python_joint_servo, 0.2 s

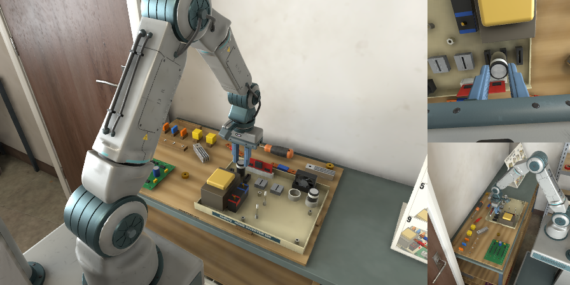R joints 4 31 2 113 -1 36 -3, 523 -16 90, 0 0 -100, -4 100 0, 26. Torso joints 555. Base. Camera -158 -390 702, 67 47 -57, 56 -83 -2
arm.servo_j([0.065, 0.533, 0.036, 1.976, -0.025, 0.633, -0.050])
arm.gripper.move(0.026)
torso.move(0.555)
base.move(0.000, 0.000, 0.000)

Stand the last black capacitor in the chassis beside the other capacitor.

arm.servo_j([0.176, 0.550, 0.035, 1.936, -0.025, 0.654, -0.163])
arm.gripper.move(0.001)
